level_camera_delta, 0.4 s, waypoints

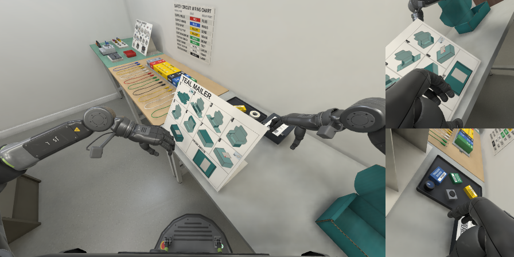R 352 403 312, 0 100 0, -48 1 88, 83, tips 15 -2 125, 21 94 127, 4 98 125, -12 97 122, -28 99 105. L -111 416 252, 26 96 0, -96 26 1, 38, tips 15 -20 124, 21 -73 125, 4 -73 125, -12 -73 121, -28 -75 109. Base. Camera 1382, 0 75 67, 100 0 0

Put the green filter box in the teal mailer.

R480506559501501501499t500502500i500507498m500497500r500498500l501499501 L500499500t500500500m499500500r500501500l500501500 B500500500
